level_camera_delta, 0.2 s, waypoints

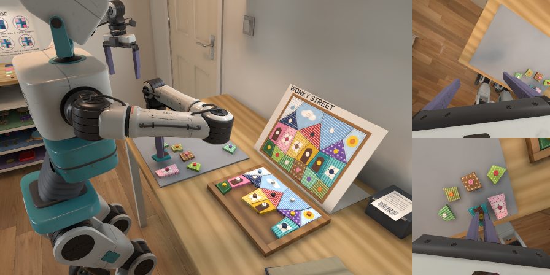R -173 611 899, 0 100 0, -2 0 -100, 12. L -356 406 1211, 0 100 0, 92 0 -40, 128. Base. Camera 1451, 0 52 86, 100 0 0

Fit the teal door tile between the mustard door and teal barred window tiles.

R510489495500488500488 L500500500 B500500500
